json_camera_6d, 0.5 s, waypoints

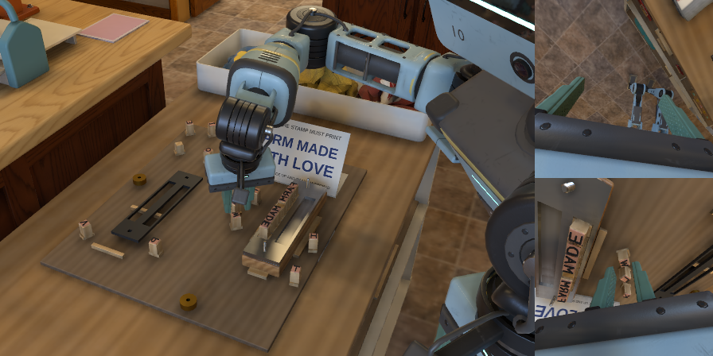R -55 46 1054, -9 63 77, -97 14 -22, 25. L 159 193 432, -1 81 59, -23 -58 78, 110. Base. Camera 737, 2 -81 -59
{"right": {"position": [-0.055, 0.046, 1.054], "rotation": [0.243, 0.767, -0.594, -0.966, 0.137, -0.219], "gripper": 0.025}, "left": {"position": [0.159, 0.193, 0.432], "rotation": [-0.972, 0.127, -0.197, -0.234, -0.579, 0.781], "gripper": 0.110}, "base": [0.000, 0.000, 0.000]}

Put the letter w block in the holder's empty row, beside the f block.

{"right": {"position": [-0.056, 0.074, 1.078], "rotation": [0.266, 0.771, -0.578, -0.959, 0.154, -0.237], "gripper": 0.025}, "left": {"position": [0.159, 0.192, 0.431], "rotation": [-0.972, 0.126, -0.197, -0.234, -0.579, 0.781], "gripper": 0.110}, "base": [0.000, 0.000, 0.000]}
